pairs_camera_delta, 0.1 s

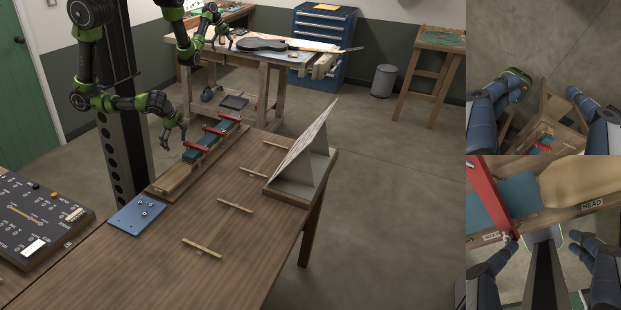R -258 -55 1482, -2 82 57, -65 42 -63, 79, tips 0 -49 145, 12 48 147, -12 48 146. L -68 -660 2066, -2 82 57, 100 1 2, 71, tips 0 45 145, 12 -43 146, -12 -44 146. Base. Camera 1787, 2 -82 -57

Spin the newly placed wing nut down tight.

R: position x=+5 y=-4 z=+6 rotation rx=+0.0 ry=-0.1 rz=-0.1 grip=+3 thumb thumb_x=+0 thumb_y=-4 thumb_z=+0 index index_x=+0 index_y=+0 index_z=+0 middle middle_x=+0 middle_y=+1 middle_z=+0 | L: position x=+0 y=+0 z=+0 thumb thumb_x=+0 thumb_y=+1 thumb_z=-1 index index_x=+0 index_y=+0 index_z=+0 middle middle_x=+0 middle_y=+0 middle_z=+0 | base forward=+0 left=+0 turn_left=+0.0
